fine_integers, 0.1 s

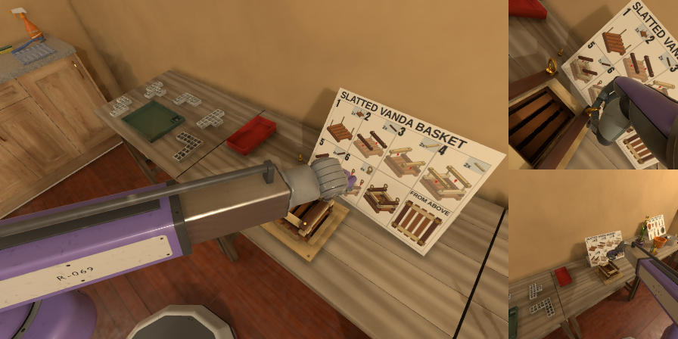R 666 -351 878, -2 1 -100, 100 4 -2, 0, tips 17 42 101, 20 52 101, 7 33 81, -8 30 73, -17 31 64. Base. Camera 228 -480 1485, 51 45 -73, 54 -83 -14
66553,-35070,87773,-21632,-22502,62,0,1656,4212,10125,2019,5154,10082,662,3318,8121,-809,2978,7304,-1669,3056,6423,0,0,0

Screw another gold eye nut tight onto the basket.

66351,-34996,87795,-26369,-17045,13,47,1756,4012,10324,1919,5554,10282,657,3179,7856,-809,2878,6904,-1642,3031,6277,5,-11,0
